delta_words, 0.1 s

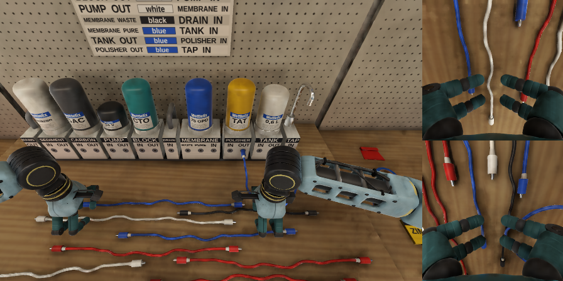R 140 528 230, 1 100 0, 1 0 100, 22, tips 19 -19 109, 19 19 109, -19 18 109, -19 -19 109. L -347 532 236, 0 100 0, -1 0 -100, 21, tips 19 18 109, 19 -19 109, -19 -19 109, -19 19 109. Base. Head 0 45. Camera 568, 0 71 71, 100 0 0

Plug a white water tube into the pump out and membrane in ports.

R left 1 close 1t500500500i500500500m500500500r500500500 L left 1 close 1t500500500i500500500m500499500r500500500 B501550500 E500499
